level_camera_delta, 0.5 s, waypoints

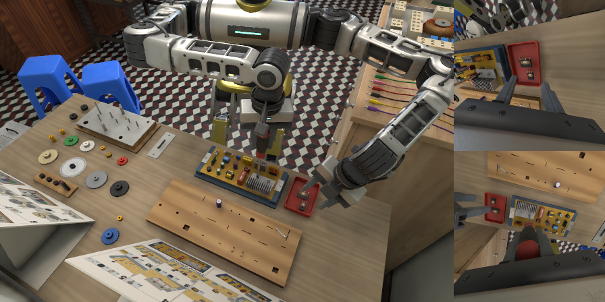R 73 502 437, -1 100 0, -100 -1 0, 29. L 214 623 357, -31 94 15, 64 32 -69, 50. Base. Camera 673, -2 77 64, 100 2 0

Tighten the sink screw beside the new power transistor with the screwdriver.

R501502499500580499471 L500500500 B500500500
